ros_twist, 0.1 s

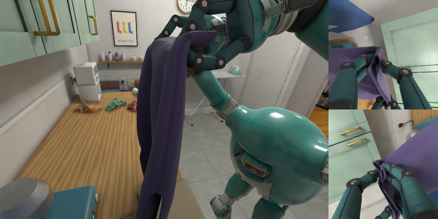R 571 -62 1414, 96 -15 -22, -16 31 -94, 0, tips 0 -11 145, 12 3 146, -12 3 146. L 599 55 1433, 97 -15 -21, 16 -31 94, 0, tips 0 -6 141, 12 -22 146, -12 -21 145. Base. Camera 728 252 1433, -42 -79 -44, -89 45 3

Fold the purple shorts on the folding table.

right_twist: {linear: {x: 0.004, y: -0.027, z: 0.047}, angular: {x: 0.11, y: -0.09, z: 0.03}}
right_gripper: {position: 0.000}
right_thumb: {thumb_x: 0.000, thumb_y: 0.000, thumb_z: 0.000}
right_index: {index_x: 0.000, index_y: 0.000, index_z: 0.000}
right_middle: {middle_x: 0.000, middle_y: 0.000, middle_z: 0.000}
left_twist: {linear: {x: 0.009, y: -0.019, z: 0.056}, angular: {x: 0.08, y: -0.11, z: 0.01}}
left_gripper: {position: 0.000}
left_thumb: {thumb_x: 0.000, thumb_y: 0.000, thumb_z: 0.000}
left_index: {index_x: 0.000, index_y: 0.000, index_z: 0.000}
left_middle: {middle_x: 0.000, middle_y: 0.000, middle_z: 0.000}
cmd_vel: {linear: {x: 0.000, y: 0.000}, angular: {z: 0.00}}
